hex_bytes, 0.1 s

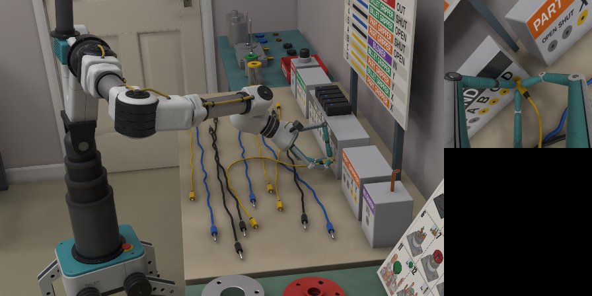R 267 836 1538, 83 55 -3, -53 79 -32, 13, tips 0 -11 168, 12 7 169, -12 7 169. Base. Camera 877, -3 45 89, 100 6 0

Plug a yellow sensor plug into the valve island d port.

800800800800800800FFF8008008007F27F97FB8127F87F5800800800
